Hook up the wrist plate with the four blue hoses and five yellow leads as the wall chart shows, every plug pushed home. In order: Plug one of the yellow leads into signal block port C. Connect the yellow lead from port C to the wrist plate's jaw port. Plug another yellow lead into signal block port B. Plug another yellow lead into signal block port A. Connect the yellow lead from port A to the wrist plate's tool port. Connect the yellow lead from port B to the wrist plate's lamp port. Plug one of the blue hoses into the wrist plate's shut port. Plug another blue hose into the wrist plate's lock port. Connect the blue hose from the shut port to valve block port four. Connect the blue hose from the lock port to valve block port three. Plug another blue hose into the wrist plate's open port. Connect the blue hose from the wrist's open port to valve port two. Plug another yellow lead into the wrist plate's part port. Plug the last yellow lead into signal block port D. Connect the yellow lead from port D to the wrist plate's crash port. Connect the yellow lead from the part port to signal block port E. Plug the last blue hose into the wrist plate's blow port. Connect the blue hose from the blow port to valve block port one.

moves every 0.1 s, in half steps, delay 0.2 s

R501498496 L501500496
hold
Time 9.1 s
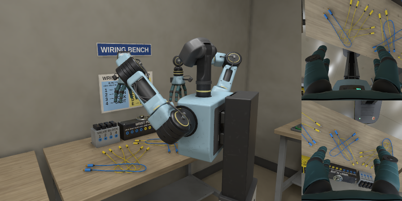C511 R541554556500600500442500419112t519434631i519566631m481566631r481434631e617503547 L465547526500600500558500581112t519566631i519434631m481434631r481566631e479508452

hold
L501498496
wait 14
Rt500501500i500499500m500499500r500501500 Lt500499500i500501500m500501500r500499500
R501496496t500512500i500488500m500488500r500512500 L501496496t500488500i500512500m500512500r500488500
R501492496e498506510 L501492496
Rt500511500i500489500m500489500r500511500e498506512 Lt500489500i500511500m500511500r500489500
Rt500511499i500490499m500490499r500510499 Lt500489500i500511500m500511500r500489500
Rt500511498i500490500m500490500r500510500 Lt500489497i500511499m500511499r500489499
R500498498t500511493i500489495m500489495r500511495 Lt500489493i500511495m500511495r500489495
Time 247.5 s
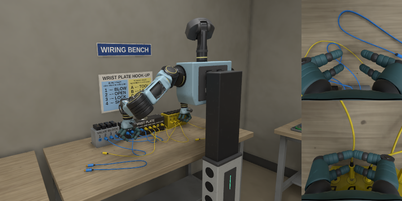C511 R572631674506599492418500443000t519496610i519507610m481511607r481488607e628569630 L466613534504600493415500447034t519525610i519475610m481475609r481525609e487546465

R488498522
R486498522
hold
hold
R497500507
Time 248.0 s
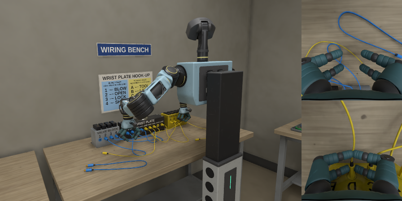C511 R571631676506600492417501444000t519496610i519507610m481511607r481488607e625569632 L466612533504600494415500447034t519525610i519475610m481475609r481525609e486546465

R502500500
hold
R500500500498500500500
hold
hold
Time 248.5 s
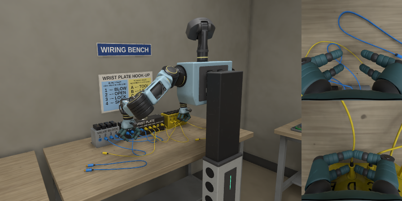C511 R571631676505600493417501444000t519496610i519507610m481511607r481488607e626569631 L466612533504600494415500447034t519525610i519475610m481475609r481525609e486546465

Rt500509492m500489492
Rt500502496i500493493m500494496r500506496
R500500502t500489499i500507498m500505500r500495500
Rt500480500i500517500m500513502r500487502
Rt500481501i500519501m500514502r500486502
Rt500487501i500513502m500513502
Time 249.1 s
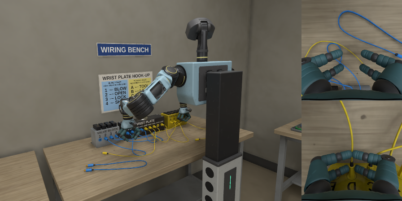C511 R570631676506600492417500444002t519491608i519509608m481514608r481486608e626569631 L466613534504600493415500447034t519525610i519475610m481475609r481525609e486546466

Rm500511502r500495501
Ri500502500m500509502
R501498496m500507502
R501484494
R504464489m500507503
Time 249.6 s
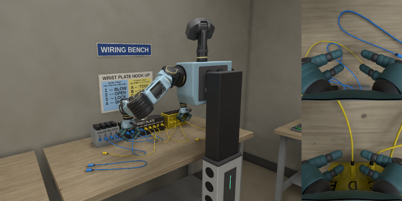C511 R571631676505600492417500444034t519475610i519525610m481524608r481475610e626569632 L466613534504600493415500447034t519525610i519475610m481475609r481525609e487546465

R521448465502498500500m500507502
R539442436502492502500m500502500e570504475
R545456403502474502500m500499499
R543474382502454502500
R532492372500436500500
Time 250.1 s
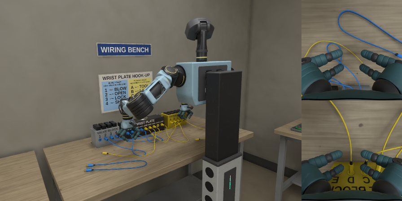C511 R573623670505600493419500442034t519475610i519525610m481526611r481474610e632569630 L466613534505600493415500447034t519525610i519475610m481475609r481525609e487546465

R521500370500426500500
R514506372498422498500
R510508374498420500500
R507508375498418500500
R507508375496418499500
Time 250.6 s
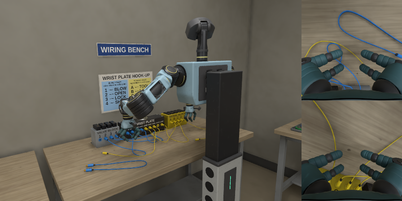C511 R579622646507600498451501413034t519475610i519525610m481526610r481474610e647568624 L466613534504600493415500447034t519525610i519475610m481475609r481525609e486545466

R509508376498418498500
R512508372498422498500
R519508367498428500500
R528512365498436500500
R532532374498448500500
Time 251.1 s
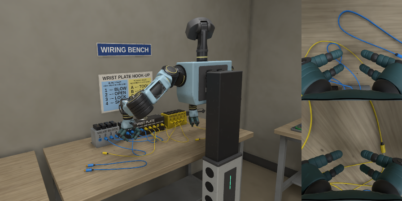C511 R580623624508600502500502400034t519475610i519525610m481526610r481474610e652567621 L466613534504600493415500447034t519525610i519475610m481475609r481525609e486545466

R533556392498460500500
R524572427498476500500
R514574460
R507554485
R503530496498498502500
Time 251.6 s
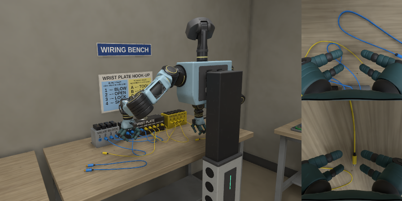C511 R585631601508600504534501406034t519475610i519525610m481526610r481474610e655569616 L466613534504600493415500447034t519525610i519475610m481475609r481525609e486545466

hold
hold
hold
hold
R502514498500502500500t500504499i500496499m500496499r500504499e500506490
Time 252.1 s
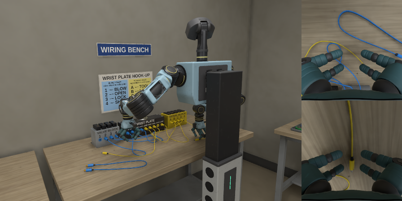C511 R586638599507600503537500407034t519475610i519525610m481526610r481474610e655569615 L466613534504600493415500447034t519525610i519475610m481475609r481525609e486545466

R504528499500504498500
R504534499t500505499i500495499r500504499
R502530500t500505500i500495500m500495500r500505500
R502520500t500505500i500495500m500495500r500505500
Rt500505500i500495500m500495500r500505500
Rt500505500i500495500m500495500r500505500
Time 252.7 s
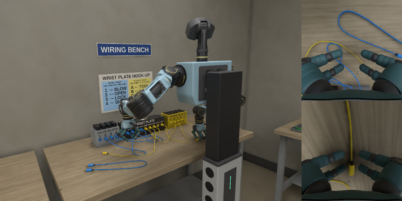C511 R586642599508600503535500406026t519479609i519521609m481522609r481478609e655571613 L466613534504600493415500447034t519525610i519475610m481475609r481525609e486545466

Rt500505500i500495500
Rt500505500i500495500m500496501r500504501
Rt500505500i500495500m500496501r500504501
Rt500505500i500495500m500496501r500504501
Rt500505500i500495500m500501501r500499501
